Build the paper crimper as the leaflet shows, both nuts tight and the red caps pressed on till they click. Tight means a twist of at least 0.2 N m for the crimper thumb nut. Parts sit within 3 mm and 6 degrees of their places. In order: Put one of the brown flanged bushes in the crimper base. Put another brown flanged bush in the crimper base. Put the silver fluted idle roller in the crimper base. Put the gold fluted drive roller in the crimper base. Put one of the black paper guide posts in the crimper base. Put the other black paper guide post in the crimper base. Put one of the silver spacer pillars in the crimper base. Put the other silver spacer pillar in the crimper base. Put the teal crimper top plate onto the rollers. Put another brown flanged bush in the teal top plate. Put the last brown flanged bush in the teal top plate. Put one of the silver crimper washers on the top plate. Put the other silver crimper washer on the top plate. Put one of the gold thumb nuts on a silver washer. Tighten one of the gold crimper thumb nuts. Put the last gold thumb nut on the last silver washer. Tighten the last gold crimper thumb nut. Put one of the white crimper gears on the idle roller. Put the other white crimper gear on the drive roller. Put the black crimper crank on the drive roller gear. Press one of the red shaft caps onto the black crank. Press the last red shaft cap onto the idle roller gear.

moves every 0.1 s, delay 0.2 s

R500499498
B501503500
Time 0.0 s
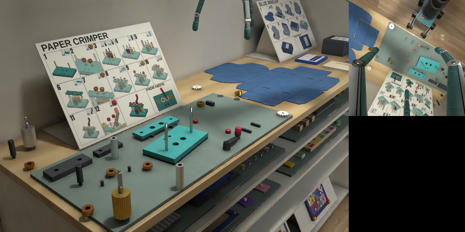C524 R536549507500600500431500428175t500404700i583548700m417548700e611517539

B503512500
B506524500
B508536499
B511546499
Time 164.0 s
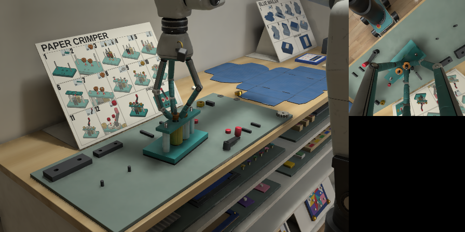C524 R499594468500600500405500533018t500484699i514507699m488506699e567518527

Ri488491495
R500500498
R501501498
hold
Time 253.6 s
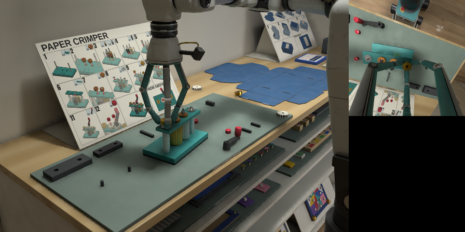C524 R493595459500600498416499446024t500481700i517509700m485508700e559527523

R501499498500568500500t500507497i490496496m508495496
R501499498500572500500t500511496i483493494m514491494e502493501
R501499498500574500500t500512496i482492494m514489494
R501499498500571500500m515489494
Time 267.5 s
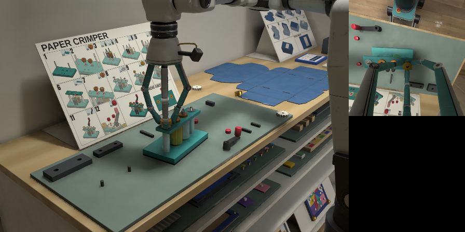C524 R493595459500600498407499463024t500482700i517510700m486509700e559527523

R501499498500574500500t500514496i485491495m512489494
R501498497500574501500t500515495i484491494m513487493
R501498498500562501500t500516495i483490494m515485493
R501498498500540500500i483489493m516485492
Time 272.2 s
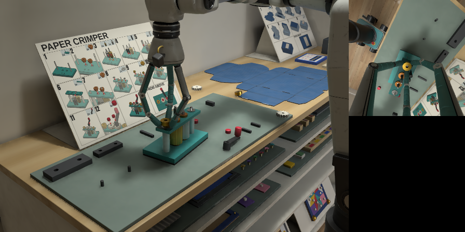C524 R494595458498600499419499559025t500481699i517510700m483509699e559524523

R499499499500429500500i503501500m498502500
R499499499500426500500i502501500
R499499498500425500500m499500500
R500499498500438500500t500499500
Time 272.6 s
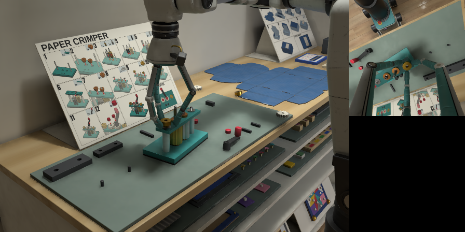C524 R493595459499600498401499488032t500478699i520511700m481512699e559526523

R500499499501461500500
hold
R500499499500494500500
hold
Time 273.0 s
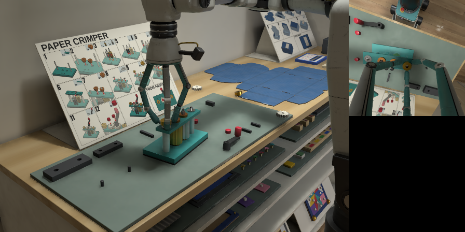C524 R493595459501600498421499438034t500477699i520511700m480512699e559527523

hold
hold
R500499498501501500500t500502500i497499500m502499500
R500499499501503500500t500504500i495498500m504498500
R500499499500511500500t500504500
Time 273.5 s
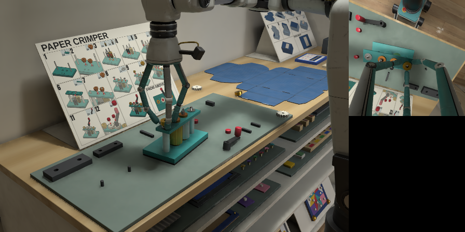C524 R493595459501600498422499437034t500477699i520511700m480512699e559527523

R501499499500523500500t500504500i496497500m504498500e503497502
R501499499500541500500t500504500i500499500m504497500
R501499499500557500500t500504500m504497500
R501500499500568500500t500505500i499501499m500499500
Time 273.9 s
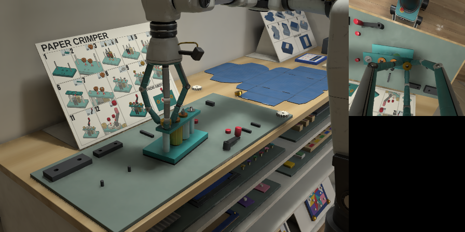C524 R493595459500600498413499450025t500481699i517509700m484509699e559527523

R501500499500572500500t500504499i490497497m505496498e503495502
R501500497500574500500t500508497i484492495m510492496
R500499497500571501500t500512495i480489493m517490493
R499499497500551501500t500509496i484491494m513494495
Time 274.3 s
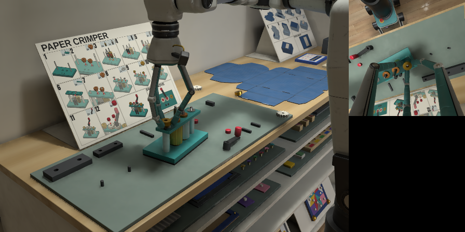C524 R494595459499600498403499523022t500484700i517509700m486508699e560525523

R500498498500528500500t500511496i483491494m516494494
R499498498500511500500t500512496i481490493m517493494
Rt500514496i479489492m519492493
hold
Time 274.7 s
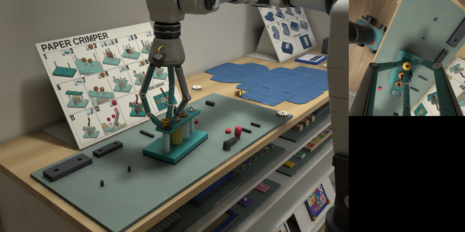C524 R494595458498600499428499570020t500484699i516508699m486507699e560524523

hold
R499498498500499500500t500507498i489494497m510496497
R500499498500496500500t500499500i500500501m500500501
R499499498501488500500i501500500m499500500
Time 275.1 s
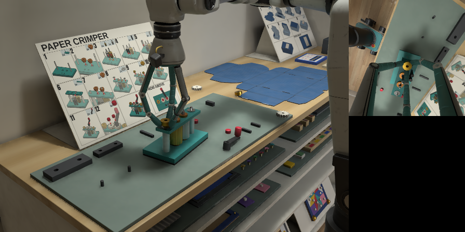C524 R494595458498600499430499571020t500484699i516508699m486507699e560524523

R499499498501477500500t500498500i501501500m499501500
R499499498500459500500t500498500i502501499m499501499e501503501
R499499499500443500500t500498499i502501499m499502499
R499499500500432500500t500497499i503501499m498503499
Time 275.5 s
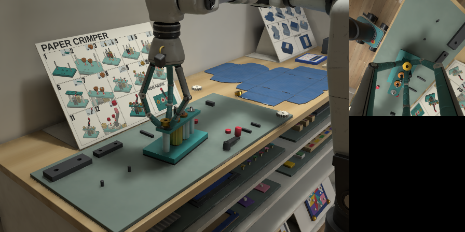C524 R494595458498600499415499553026t500481699i518509700m483508700e559525523

R499499499500428500500t500498500i502501500m498502500
R499500499500426500500m497502500e500505500
R500500499500429500500t500499501i500501500
R500500499501449500500t500498500i500501500
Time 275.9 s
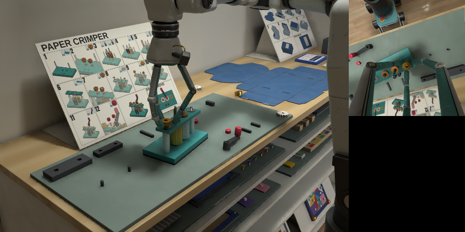C524 R493595459499600498403499478031t500479699i521510699m481510699e559527523

R501500499501472500500t500498500
R500499499501489500500
Rt500500501m500501501
hold
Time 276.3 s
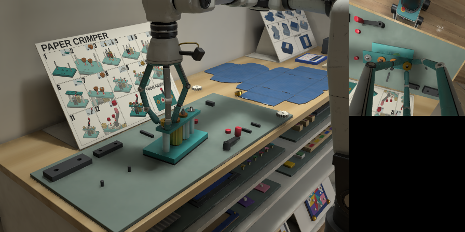C524 R493595459500600498422499438034t500477699i520511699m480511699e559527523

Ri500501500
R500499498500501500500t500504500i496498500m504497500
R500499498500502500500t500506500m505497500
R500499498500507500500i496498500m505497500
R500499498500516500500t500505500i496498500m505497500
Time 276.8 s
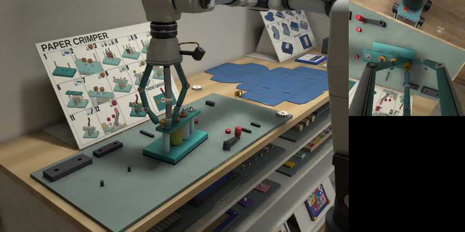C524 R493595459500600498422499437030t500479700i519510699m482511700e559527523

R500499498500531500500t500501500m505497500
R501499498500549500500t500502499i499500500m502499499
R501499498500563500500t500508497i492497497m508495496e503495502
R501499498500571500500t500514495i485493494m514491493
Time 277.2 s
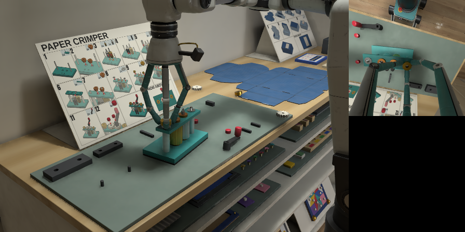C524 R493595459500600498410499456023t500481700i516509700m486508700e559527523

R501499498500574500500t500517494i480490492m519487491
R501499498500574500500t500513496i483492494m516488493
R500499498500562500500t500514496i482492494m517486493
R500499498500540500500t500515495i480492493m518486492e502494501
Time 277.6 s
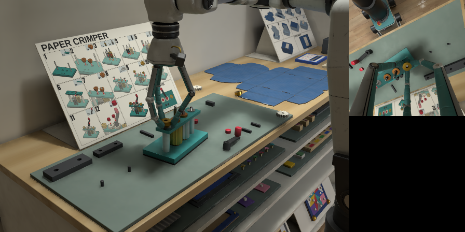C524 R494595459499600499406499533020t500484699i515507699m487509699e559525523

Rt500512496i483494494m515487493
Rt500510497i486496496m513489495
hold
Rm513489495
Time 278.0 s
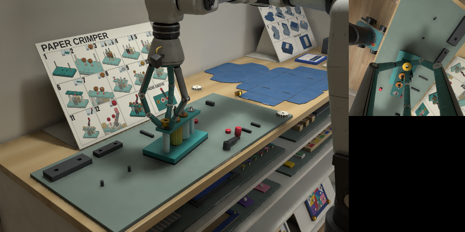C524 R494595458498600499429499571020t500484699i515508699m486509699e559523523

Rt500508498i490496497m510491496
R500499499500499500500t500503499i496499499m503497499
R501499499500496500500t500499500i501500500m499500500
R500499499500488500500t500499500i501501500m499501500
R500500499500478500500t500498500i501501500m499501500
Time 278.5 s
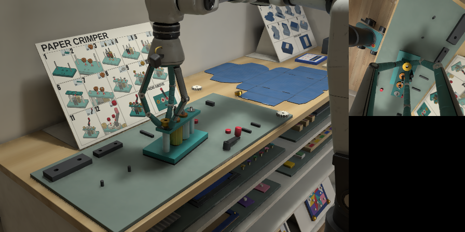C524 R494595458498600499429499571022t500483699i516508699m485509700e560523523

R500500499501460500500t500498500i502501500m498501500
R500500499501444500500t500496500i503501500m497502500
R500499499500432500500t500498500
R500499499500427500500t500498500i502501500m497501500
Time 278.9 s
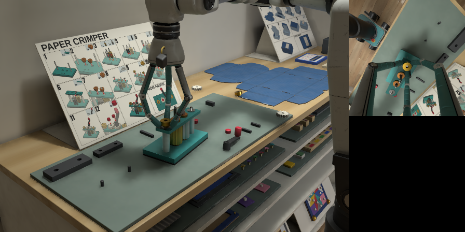C524 R494595458498600499412499547027t500480699i518510699m483511700e560525523

R499499499500426500500t500499500i501501500
R499499499500429500500e498505499
R499499499500449500500t500499500i500501500
R500499499500471500500
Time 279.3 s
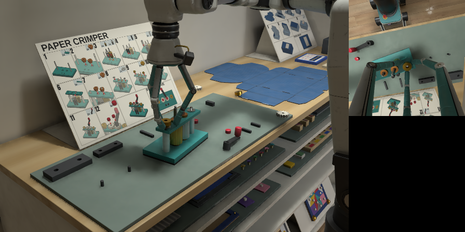C524 R493595459500600498405499468033t500478699i520511699m480512700e559527523

hold
R500499498501497500500
R500499498
hold
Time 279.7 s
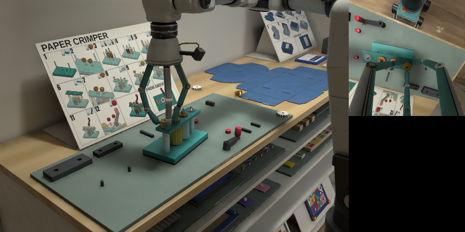C524 R493595459500600498422499437034t500477699i520512699m480512700e559527523

R500499499500501500500t500504500i496498500m505497500
R501499499500502500500
R501499499500507500500t500504500i496498500m505497500
R501499499500516500500t500504500i496497500m505497500
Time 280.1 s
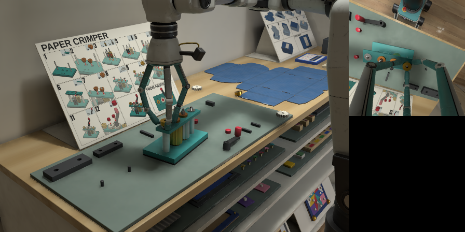C524 R493595459500600498422499437029t500479699i518511699m482511700e559527523

R501498499500531500500t500504500i500499500m501499499
R501499499500549500500t500504500e503495502
R501499499500563500500t500502499i494498498m505495498
R501499498500571500500t500507497i486494495m513490495
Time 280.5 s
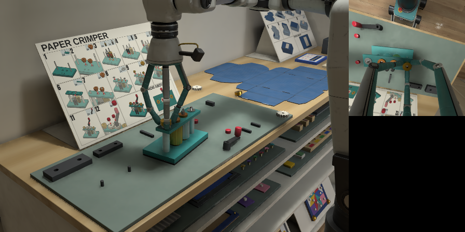C524 R493595459500600498410499456024t500483699i517509700m485511700e559527523

R500499497500574500500t500512495i479490492m520489493
R500499497500574500500t500514495i477489491m520489492
R500498497500562500500i478490492e500493499
R500498498500539501500m520491493
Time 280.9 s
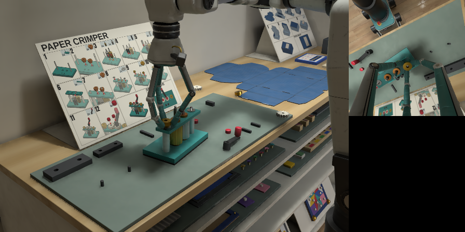C524 R494595459499600499406499533020t500485698i516508699m486508699e560525523

hold
R500498498500506500500
R499498498500502500500
hold
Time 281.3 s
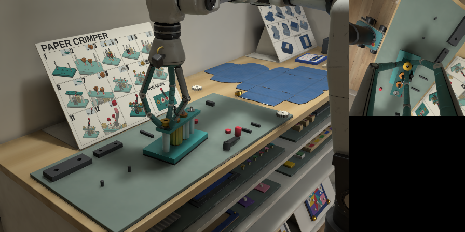C524 R495595458498600499429499570020t500485698i516508699m487508699e560523523

hold
R499498499500499500500t500510497i483492494m516494495
R499499499500496500500t500503499i494497498m505498498
R499499499500488500500t500499500i501500500m499500500
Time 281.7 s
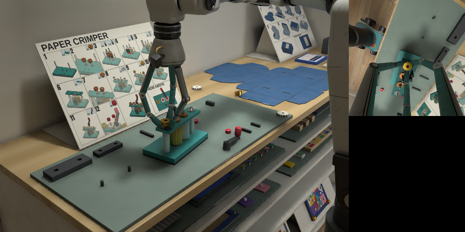C524 R494595458498600499429499571020t500485698i516508699m486508699e560523523

R499499499500477500500t500499500i501501500m499501500
R499499499500460500500t500499500i502501500m499502500
R499499499500444500500t500498500i502501500m499502500
R499500499500432500500t500496500i504502500m498503500
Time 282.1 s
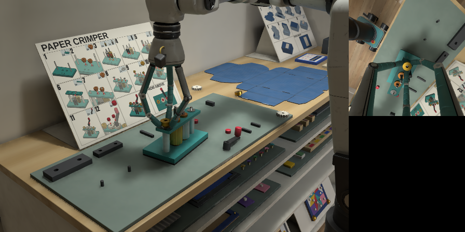C524 R494595458498600499415499553025t500482699i518509699m483508700e560524523

R499499499500427500500i502501500
R499499499500426500500e499505500
R499500498501429500500m498501500
R500500498501449500500t500499501i500501500
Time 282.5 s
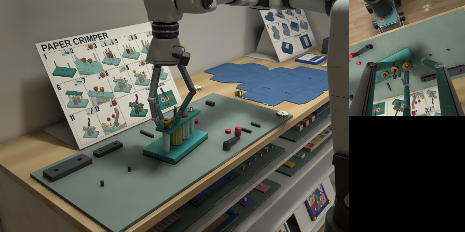C524 R493595459499600497403499478031t500479699i521511700m481511700e559527523

hold
R500499499500489500500t500499501
R500499499t500499500
hold
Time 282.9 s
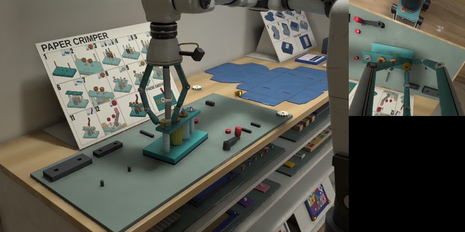C524 R493595459500600498422499438033t500477700i520511700m480511700e559527523

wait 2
R500499499500501500500t500505500i495498500m505497500
R500499499500504500500
R500499499500512500500t500505500m505497500
R501499499501523500500t500501500i496497500m505497500
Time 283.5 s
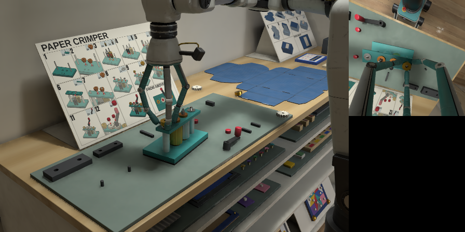C524 R492595459500600498422499437029t500479700i518511700m482510700e559527523

R501498499501540500500i500499500m505497500
R501498498500556500500t500502499i498499499m502498499e502495501
R501499498500568500500t500510497i487494496m512492495
R502500498500573500500t500517494i478489491m520486490
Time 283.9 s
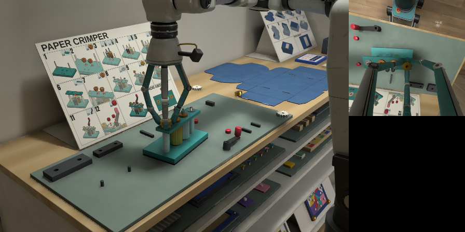C524 R493595459500600498407499463024t500481700i517508700m486509701e559526523

R502499498500574500500t500523492i472484488m528481486e502494501
R501499498500571500500t500521492
R501499498500551500500i474484488
R501499498500529500500m525480487
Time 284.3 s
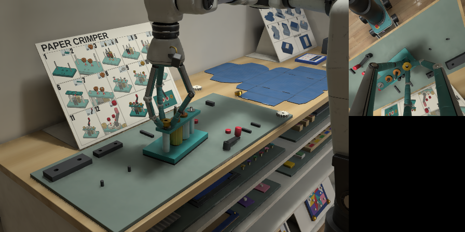C524 R494595459499600499409499542020t500484699i514508699m488510699e559524523

Rt500514496i482489493m517484492
hold
hold
Rt500515495i480488492m518483491
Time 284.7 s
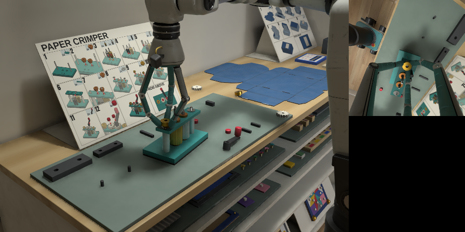C524 R494595458498600499430499571020t500484699i515508699m489510700e559524523

R501499498500499500500t500508497i490494496m509491496
R501499498500498500500t500501500i500500501m501500500
R501499498500492500500t500499500i501500500m499501500
R501499498500484500500t500498500i501501500m499501500
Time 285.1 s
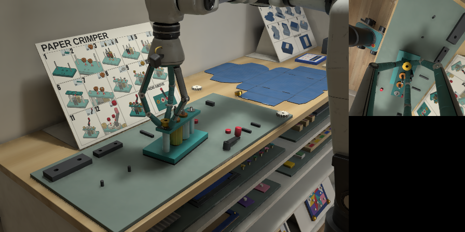C524 R494595458498600499429499571021t500483699i516509699m488511700e560524523

R501499499500469500500t500498500i501500500m499500500
R500499499500451500500t500497500i502500500m498501500e501504501
R499499499500437500500t500496500i504501499m494502499
R499499499501429500500m494501499
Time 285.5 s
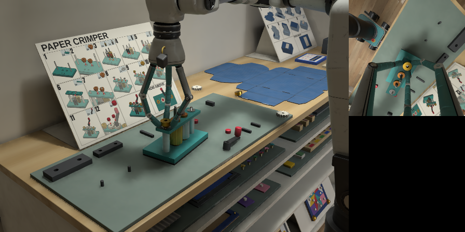C524 R494595458498600499412499547027t500481699i518511700m486512700e560525523

R499499499501426500500t500498501i502501500m496500500e500503500
R499499499500425500500m498499500
R499499499500438500500
R500499499500461500500
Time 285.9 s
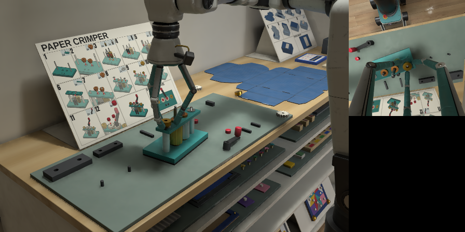C524 R493595459500600498406499467034t500477700i521512699m480513700e559526523

R500499499t500499500
hold
hold
hold
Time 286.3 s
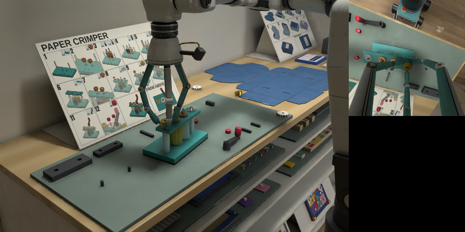C524 R493595459500600498422499438035t500476700i521512700m480512699e559527523

Rt500504500i497499500m502498500
R500499498500503500500t500506500i495498500m504497500
R500499498500511500500t500506500i495498500
R500499498500522500500t500506500i496497500m504498500
R500499498500539500500t500506500i496497500m504498500
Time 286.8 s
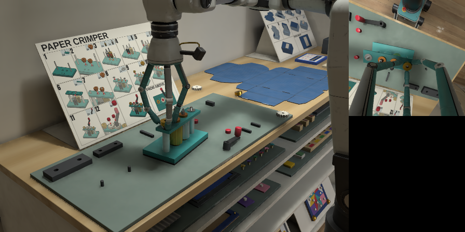C524 R493595459500600498421499439027t500481700i517510700m482510699e559527523

R501499498500553500500t500501500i499500500m504498500
R500499498500562500500t500506498i494497498m504497499e502494501
R500500498500564500500t500514494i483491493m514491494
R500499498500556500500t500522491i474486488m524485489
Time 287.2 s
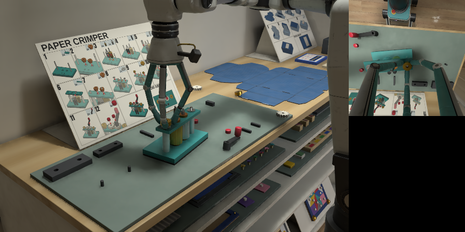C524 R493595459499600498402499479023t500483701i516509700m485510700e560526523

R500499499500544500500t500520492i474488489m522485489
R500499499500535500500t500516495i479492492m517486492
R500499499500531500500t500517494i476491491m519484491
R500499499500530500500t500520493i473490489m522482490
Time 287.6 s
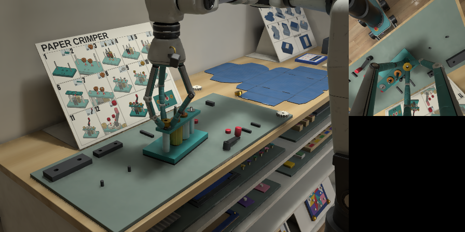C524 R494595458499600499408499538020t500485699i516506699m487510699e560525523

R500499499501528500500t500522492i470488488m524481488
R500499499501520500500i470489488
hold
hold
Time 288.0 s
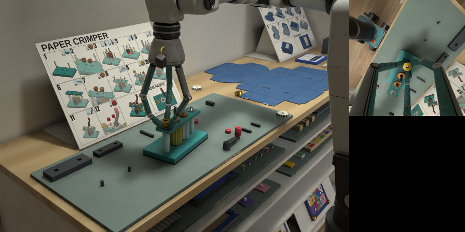C524 R494595458498600499425499567019t500485699i515506699m486510699e559524523

hold
hold
R501498500500498500500t500516494i477492491m519485491
R501498500500496500500t500506499i492497498m507495498
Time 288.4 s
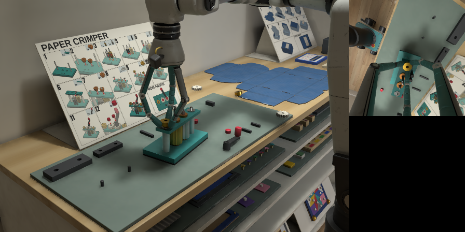C524 R494595458498600500430499571019t500485699i515507699m486509699e559524523

R501498500500488500500t500499500i501500500m499500500
R500499500500477500500t500499500i501501500m499501500e502501502
R500499500500459500500t500499500i501501500m498501500
R500500500500443500500t500499500i501501500m498501500
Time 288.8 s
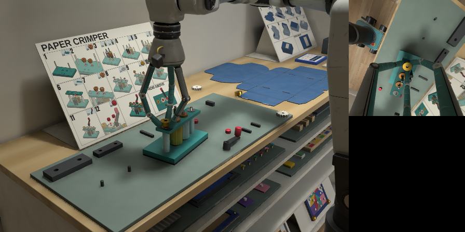C524 R494595458498600499422499563024t500483700i517508700m484510699e560524523

R500500499500432500500t500495500i504502500m496502500
R500500499500427500500t500494500i504502500e500505500
R499499499500426500500t500496500i503502500
R498499499501429500500i500501500m499500500
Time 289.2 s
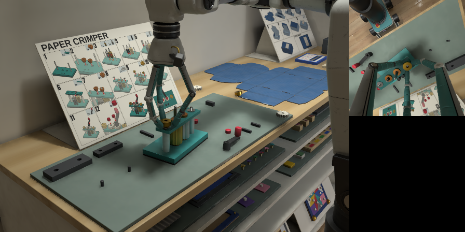C524 R494595459499600498400499498032t500478700i520510700m481512699e560526523

R499500498501449500500
hold
R500499499500489500500
hold
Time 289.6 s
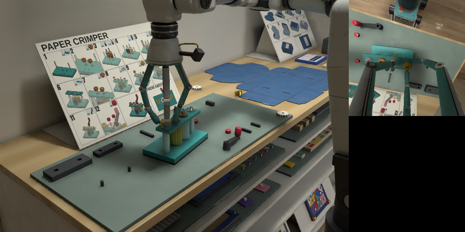C524 R493595459500600498421499439034t500477700i521511700m480512699e559527523

R500499499
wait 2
R500499498500501500500t500505500i495498500m504497500
R500499499500504500500
R500499498500512500500t500505500i495498500
